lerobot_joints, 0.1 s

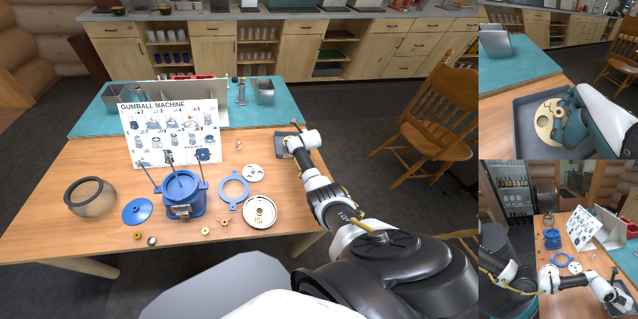R joints 30 31 49 7 -36 70, 576 -584 48, 47 16 -87, 36 -93 3, 8, tips 16 30 107, 18 62 108, 6 45 63, -10 43 56, -22 42 51. Torso joints 335. Base. Head -25 48. Camera 84 -39 711, 57 -28 -77, -42 -91 2
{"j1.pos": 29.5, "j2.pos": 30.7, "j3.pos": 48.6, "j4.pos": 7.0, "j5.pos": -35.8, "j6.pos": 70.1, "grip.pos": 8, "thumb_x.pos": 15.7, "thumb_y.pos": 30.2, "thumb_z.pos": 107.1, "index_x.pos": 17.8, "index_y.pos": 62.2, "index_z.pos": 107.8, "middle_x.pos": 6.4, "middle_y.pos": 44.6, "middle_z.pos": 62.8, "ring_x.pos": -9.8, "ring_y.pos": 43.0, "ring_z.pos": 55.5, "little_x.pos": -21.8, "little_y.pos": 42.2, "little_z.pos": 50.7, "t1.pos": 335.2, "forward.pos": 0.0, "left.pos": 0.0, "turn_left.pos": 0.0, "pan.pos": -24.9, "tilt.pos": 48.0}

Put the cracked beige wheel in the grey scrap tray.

{"j1.pos": 32.0, "j2.pos": 29.3, "j3.pos": 41.5, "j4.pos": 5.6, "j5.pos": -30.8, "j6.pos": 69.5, "grip.pos": 0, "thumb_x.pos": 16.7, "thumb_y.pos": 39.3, "thumb_z.pos": 102.1, "index_x.pos": 19.8, "index_y.pos": 52.2, "index_z.pos": 101.9, "middle_x.pos": 6.4, "middle_y.pos": 44.6, "middle_z.pos": 62.7, "ring_x.pos": -9.9, "ring_y.pos": 42.8, "ring_z.pos": 55.7, "little_x.pos": -21.3, "little_y.pos": 41.8, "little_z.pos": 51.0, "t1.pos": 335.3, "forward.pos": -0.1, "left.pos": -0.1, "turn_left.pos": 0.0, "pan.pos": -24.8, "tilt.pos": 48.1}
